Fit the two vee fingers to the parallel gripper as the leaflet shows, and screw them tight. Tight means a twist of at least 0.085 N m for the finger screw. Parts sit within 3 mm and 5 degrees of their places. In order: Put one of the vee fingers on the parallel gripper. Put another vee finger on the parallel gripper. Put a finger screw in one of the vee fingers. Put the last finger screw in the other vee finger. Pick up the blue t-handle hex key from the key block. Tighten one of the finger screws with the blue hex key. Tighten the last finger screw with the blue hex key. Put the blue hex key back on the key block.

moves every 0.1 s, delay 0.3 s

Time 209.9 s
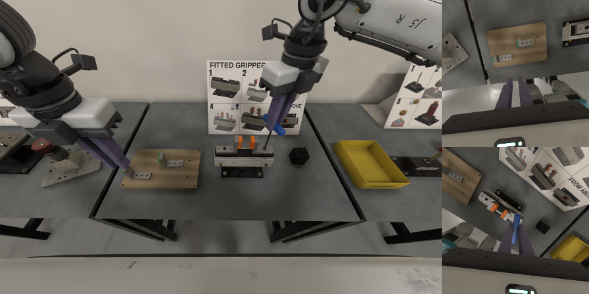C552 R537574327500600500590500544015e602521292 L437578298499600500600501498016e372527265 E500552

hold
R500502500500509500500e501496498
R500502500500521500500
R500501500500534501500
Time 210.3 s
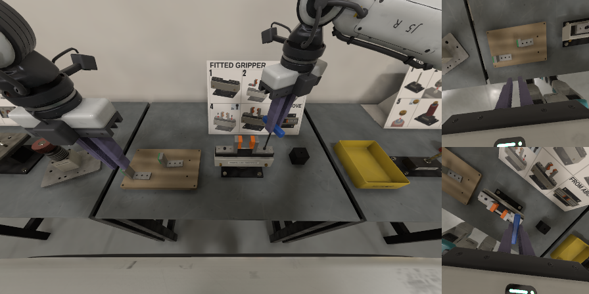C552 R537575327500600500590500544015e602521292 L437578298499600500600501498016e372527265 E500552

R500501500500543501500
R500501500500547500500
R500501500500548500500
R500501500500548500500
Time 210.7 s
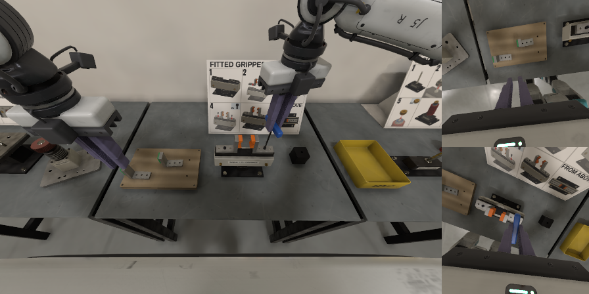C552 R537574327500600500600500507015e602519291 L437577298499600500600501498016e372526265 E500552

R500501500500548500500e500494499
R500501501500548500500
R500501500500548501500
R500501500500547501500
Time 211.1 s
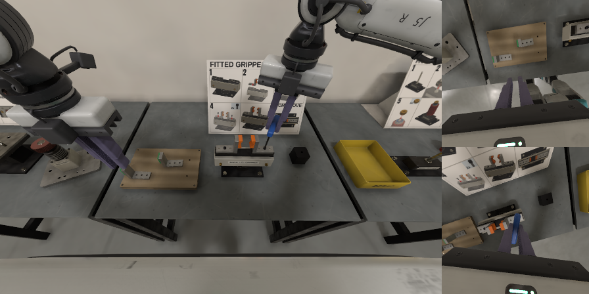C552 R537574327500600501585500447015e602518291 L437577298499600500600501498016e372526265 E500552

R500501500500547500500e500493498
R500501500500548500500
R500501500500548500500
R500501500500548500500
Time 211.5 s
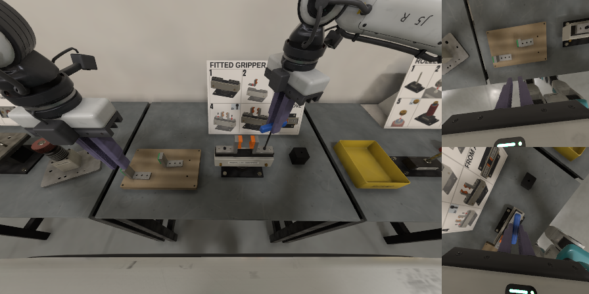C552 R537575327500600501520501402015e602515290 L437578298499600500600501498016e372526265 E500552

R500501500500548501500
R500501500500547501500e500493498
R500501500500547500500
R500501500500548500500
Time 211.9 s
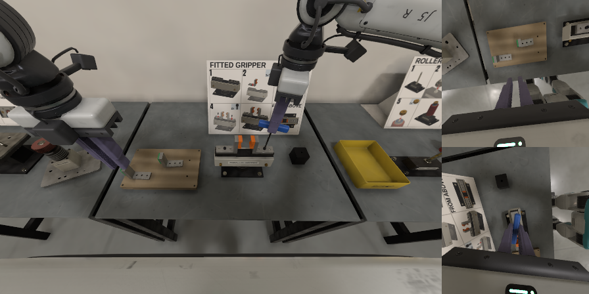C552 R537575327500600501458501409015e602514290 L437578298499600500600501498016e372526265 E500552

R500501500500548500500
R500501500500547500500
R500501500500547500500e498492498
R500501500500548500500
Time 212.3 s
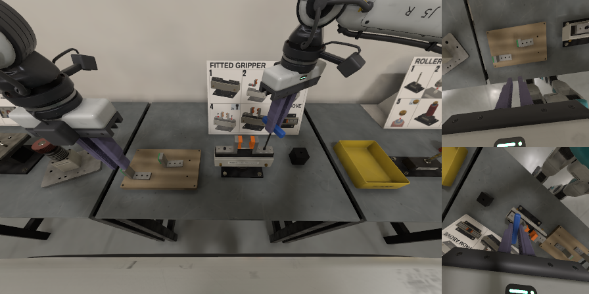C552 R537575327500600501405501468015e602511289 L437578298499600500600501498016e372527265 E500552

R500501500500548500500
R500501500500548501500
R500501500500547501500
R499501500500547500500e497491498
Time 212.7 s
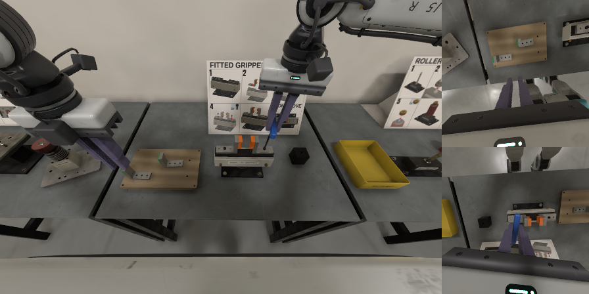C552 R537575327500600500405500530015e601508288 L437578298499600500600501498016e372527265 E500552

R499501500500548500500
R499501500500548500500
R500501500500546501500
R500501500500537501500
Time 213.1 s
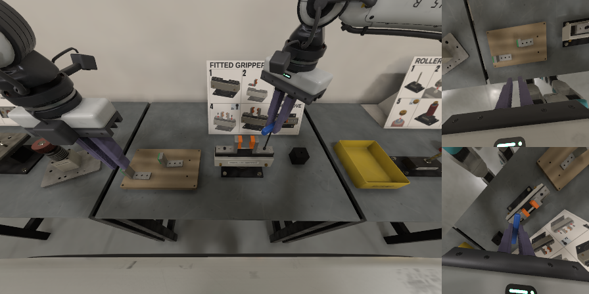C552 R537575327500600500448500585015e601506287 L437578298499600500600501498016e372526265 E500552

R499501500500527501500
R499501501499515500500
hold
R500501500500500501500
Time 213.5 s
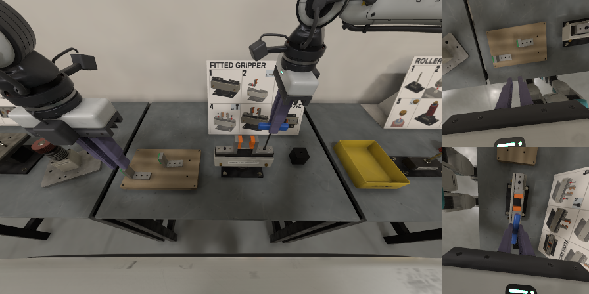C552 R537575327500600500511499599015e600503286 L437578298499600500600501498016e372526265 E500552

hold
hold
R499499500
R499497500
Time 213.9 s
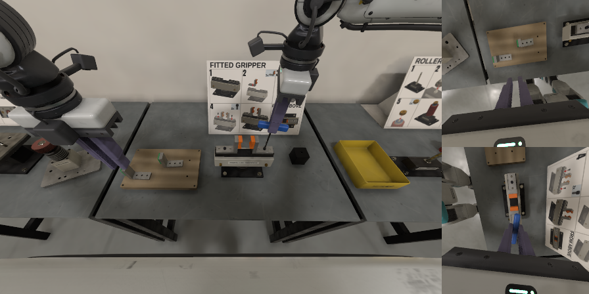C552 R537575327500600500524500597015e600502286 L437578298499600500600501498016e372527265 E500552

R499496500
R499495500
hold
R501499500500498500500
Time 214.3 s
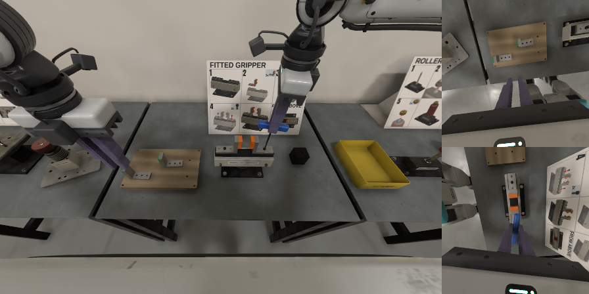C552 R537575327500600500524500597015e600502286 L437578298499600500600501498016e372526265 E500552

R501500500500488500500e499498499
R500500500500476500500
R500499500500462500500
R500500500500451499500
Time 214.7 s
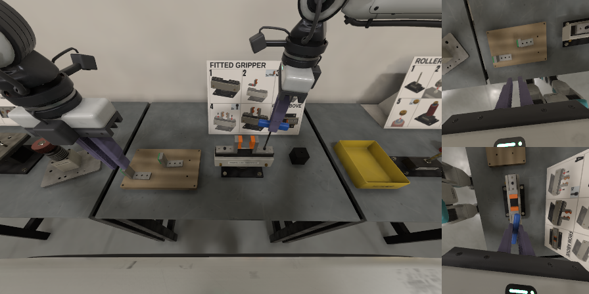C552 R537574327500600500523500597015e600502286 L437578298499600500600501498016e372526265 E500552

R500500500501447500500
R500500500501446500500
R500500500500445500500
R500500501500445500500e501506503
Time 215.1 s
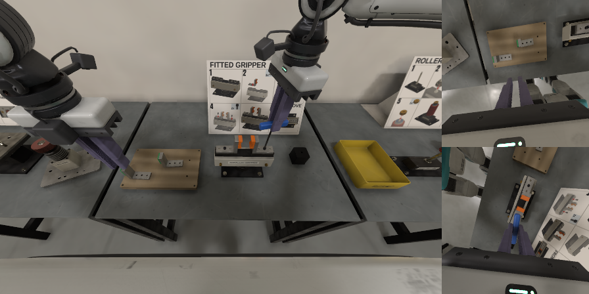C552 R537573327500600500460500592015e601505287 L437578298499600500600501498016e372526265 E500552

R500500500500445500500
R500500499500445500500
R500501500500445500500
R500500501500445500500
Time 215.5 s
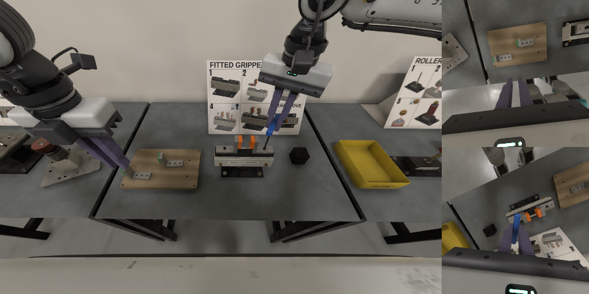C552 R537574327500600500406500533015e601509288 L437578298499600500600501498016e372527265 E500552

R500500500500445500500e500505501
R500500500500445500500
R500500500501445500500
R500500500500445500500
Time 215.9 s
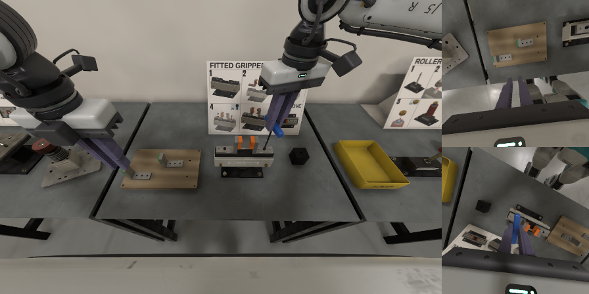C552 R537574327500600500408500462015e602512289 L437578298499600500600501498016e372527265 E500552

R500500500500445499500
R500500500500445499500e499503502
R500500500500445500500
R500500500500445500500
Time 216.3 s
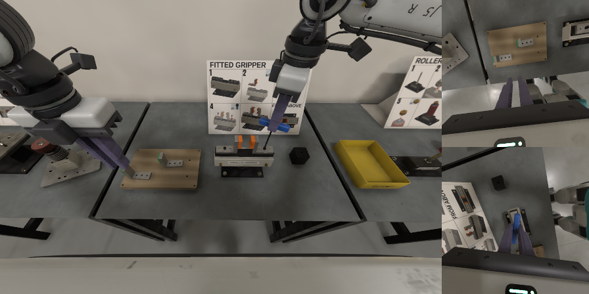C552 R537573327500600500476500403015e602515290 L437578298499600500600501498016e372526265 E500552

R500500500500445500500
R500500500500445500500
R500500500500445499500e499503501
R500500500500445499500
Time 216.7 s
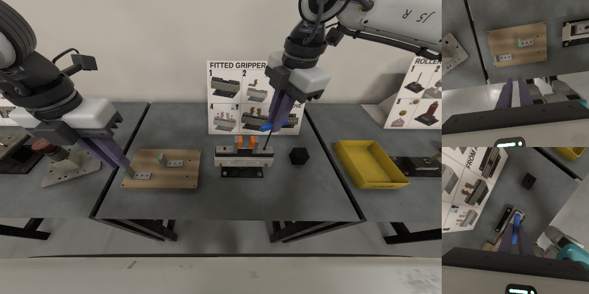C552 R537574327500600501556501417015e602518291 L437578298499600500600501498016e372527265 E500552

R500499500500445500500
R500500500500447500500
R500500500500456499500
R499500500500468499500e499500501
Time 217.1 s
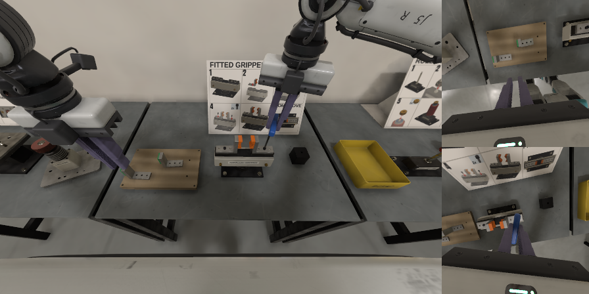C552 R537573327500600501597500475015e602518291 L437578298499600500600501498016e372526265 E500552

R500500500500483500500
hold
hold
R499500500500500500500
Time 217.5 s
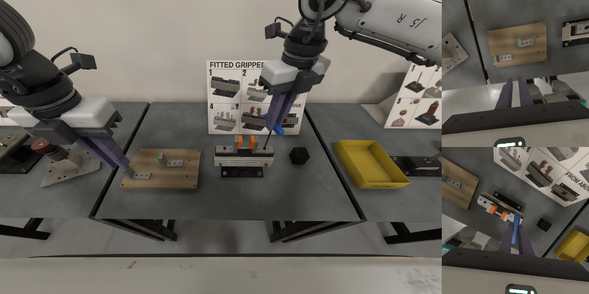C552 R537574327500600500591500542015e602520291 L437578298499600500600501498016e372526265 E500552

hold
R500500500
hold
hold
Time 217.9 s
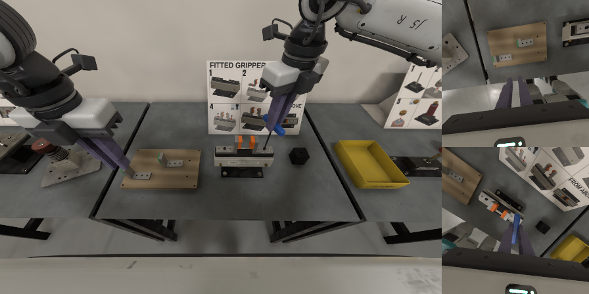C552 R537574327500600500590500544015e602521291 L437578298499600500600501498016e372527265 E500552

hold
R501500500
R501501499
R501502499
R500503500
R500504500
R500504500
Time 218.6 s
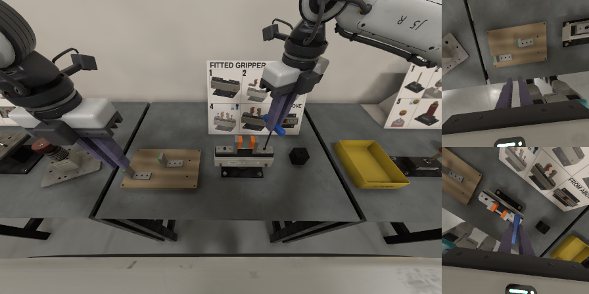C552 R537574327500600500590500544015e602521291 L437578298499600500600501498016e372527265 E500552

hold
hold
R501501500500510500506
R501501500500522500500
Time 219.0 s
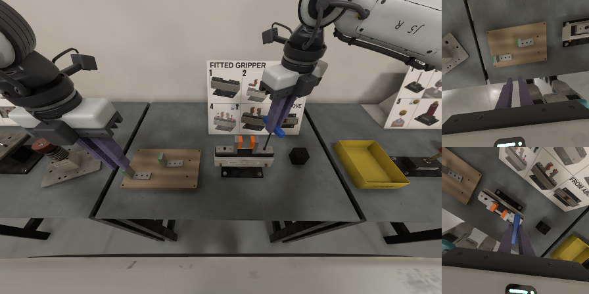C552 R537575327500600501590500544015e602521291 L437578298499600500600501498016e372527265 E500552

R501501500500535500500
R500501501499545500500
R500501501499550500500e499494499
R500501500500550500500
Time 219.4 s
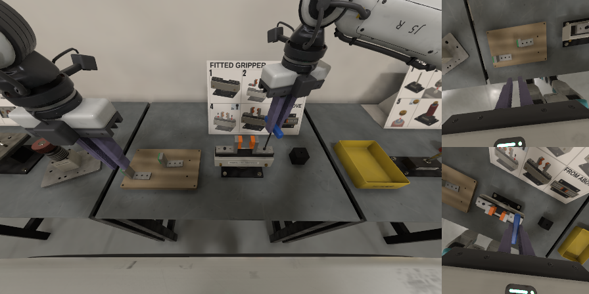C552 R537575327499600501599501515015e603521291 L437578298499600500600501498016e372527265 E500552

R500501499500550500500
R501501500500550500500
R501501500500550500500
R501501500500550500500e500493499
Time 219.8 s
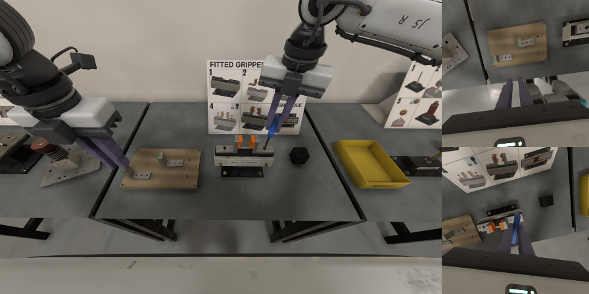C552 R537575327499600501582501443015e602519291 L437578298499600500600501498016e372526265 E500552

R500501500500550500500
R500501500500548500500
R500501500499539499500
R500501500499529499500
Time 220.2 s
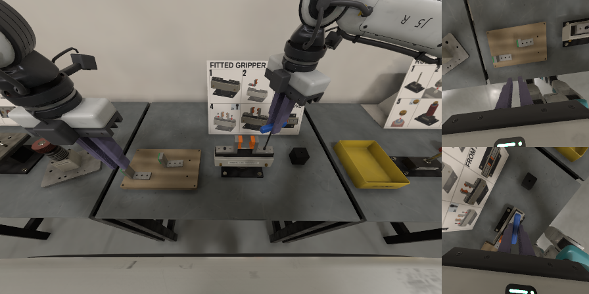C552 R537576327499600501521501402015e603517290 L437578298499600500600501498016e372527265 E500552

R501501500500516500500
hold
hold
hold
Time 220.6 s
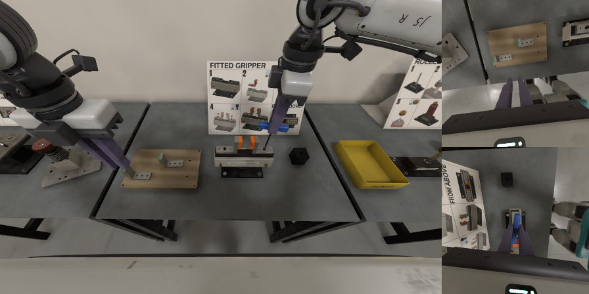C552 R537576327500600501476501403015e602516290 L437578298499600500600501498016e372527265 E500552

R501501500500519499500
R501501500500535500500e499493498
R501501500500526500500
R501501500500510499500
